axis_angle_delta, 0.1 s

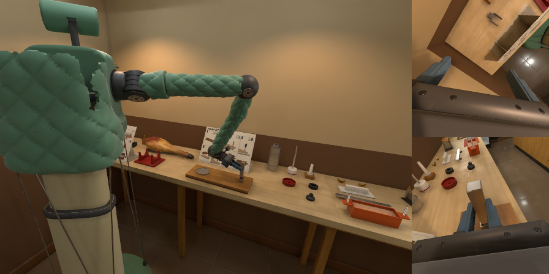R 134 -844 126, -49 -79 -37, -85 52 0, 21. L 948 182 586, -1 -8 -100, -100 7 0, 110. Base. Camera -911 -475 695, 94 -12 -32, -11 -99 3

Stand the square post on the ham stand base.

right position: -0.1 0.1 0.1; rotation: -0.02 -0.93 0.36 0.1; gripper: 0.8
left position: -0.2 0.1 0.1
base: 0.0 0.0 0.0
